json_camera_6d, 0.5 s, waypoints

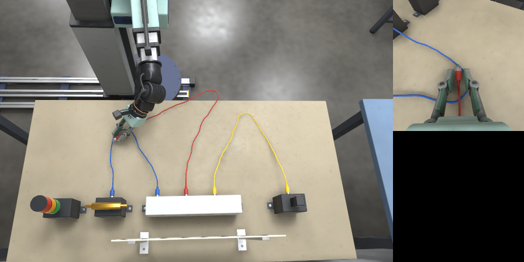R -295 15 1094, -63 65 43, -61 -75 23, 23. Camera 1073, 6 -34 -94
{"arm": {"position": [-0.295, 0.015, 1.094], "rotation": [-0.477, 0.117, -0.871, -0.615, -0.753, 0.235], "gripper": 0.023}}

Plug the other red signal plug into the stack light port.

{"arm": {"position": [-0.297, 0.014, 1.092], "rotation": [-0.477, 0.126, -0.870, -0.621, -0.749, 0.232], "gripper": 0.000}}
